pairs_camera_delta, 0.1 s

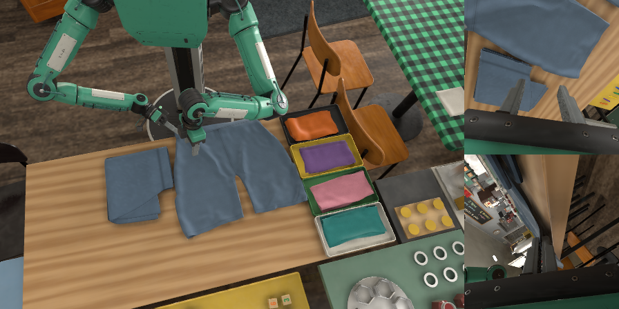R -250 -105 1430, 80 59 9, -13 1 99, 3. L -143 -30 1107, -13 58 80, 47 75 -47, 50. Base. Camera 1293, 3 -41 -91

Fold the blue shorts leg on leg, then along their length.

R: position x=+6 y=-3 z=+1 rotation rx=-0.3 ry=-0.2 rz=-0.6 grip=-2 | L: position x=+0 y=-1 z=+0 rotation rx=+0.0 ry=+0.0 rz=+0.0 | base forward=+3 left=-2 turn_left=-0.5
